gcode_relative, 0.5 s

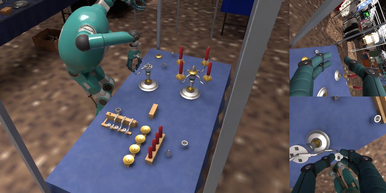R 393 -398 957, -3 -2 -100, -76 -65 3, 11, tips 0 -15 145, 12 13 146, -12 13 146. L 430 79 1188, 91 0 -42, 37 -49 79, 30, tips 0 24 145, 12 -23 147, -12 -23 146. Base. Camera 557 -1724 1883, -6 75 -66, 100 6 -2

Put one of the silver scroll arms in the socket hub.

T1 G91 G1 X0.7 Y0.5 Z-3.2 A0.0 B0.0 C0.0 S14.3
T1 M100 (thumb) 0.0 -25.0 11.3
T1 M100 (index) 0.0 21.2 7.3
T1 M100 (middle) 0.0 19.1 7.8
T2 G91 G1 X0.0 Y0.0 Z0.0 A0.0 B0.0 C0.0 S30.5
